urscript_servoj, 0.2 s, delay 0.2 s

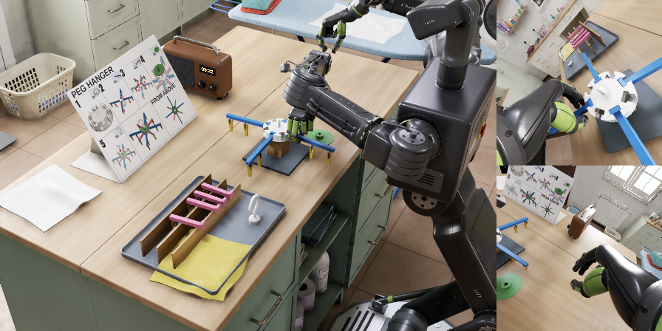R joints 83 81 -68 101 -85 64 -163, 486 -379 221, 0 26 -97, 99 12 3, 15, tips 15 31 125, 24 62 125, 6 62 125, -10 41 66, -21 39 59. L joints 97 -14 -108 66 100 -114 167, 424 -40 96, -7 5 -100, 2 -100 -5, 20, tips 15 -29 124, 24 -64 125, 7 -64 125, -10 -41 61, -22 -39 56. Torso joints 429. Base. Camera -228 1393 1162, 40 -69 -60, -87 -50 0
servoj([1.4456, 1.4115, -1.1795, 1.7552, -1.4751, 1.1189, -2.8430]) # right
rq_move(214) # right
set_thumb([0.015, 0.031, 0.125]) # right
set_index([0.024, 0.062, 0.125]) # right
set_middle([0.006, 0.062, 0.125]) # right
set_ring([-0.010, 0.041, 0.066]) # right
set_little([-0.021, 0.039, 0.059]) # right
servoj([1.6977, -0.2511, -1.8879, 1.1506, 1.7516, -1.9976, 2.9102]) # left
rq_move(202) # left
set_thumb([0.015, -0.029, 0.124]) # left
set_index([0.024, -0.064, 0.125]) # left
set_middle([0.007, -0.064, 0.125]) # left
set_ring([-0.010, -0.041, 0.061]) # left
set_little([-0.022, -0.039, 0.056]) # left
set_torso([0.429])
set_base([0.000, 0.000, 0.0000])

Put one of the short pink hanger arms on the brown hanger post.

servoj([1.7014, -0.2490, -1.8847, 1.1555, 1.7541, -2.0004, 2.9127]) # left
rq_move(203) # left
set_ring([-0.010, -0.042, 0.065]) # left
set_little([-0.021, -0.039, 0.059]) # left
set_base([0.000, 0.000, -0.0002])
